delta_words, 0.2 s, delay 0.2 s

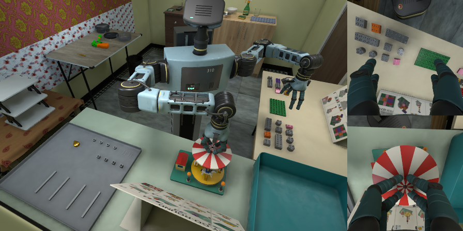R 159 591 439, -1 100 0, 94 1 -34, 6, tips 19 -12 130, 19 10 131, -19 12 130, -19 -10 131. L 639 617 785, 0 100 1, 6 -1 100, 112, tips 19 66 131, 19 -66 131, -19 -66 131, -19 66 131. Base. Camera 1575, 0 69 73, 100 -1 0

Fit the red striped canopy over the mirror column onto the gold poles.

R down 13 near 1 tipaway 0 close 6t499508497i502486494m502486494r502515493 L right 0t500500499i500500500m500500500r500500500 B500500500
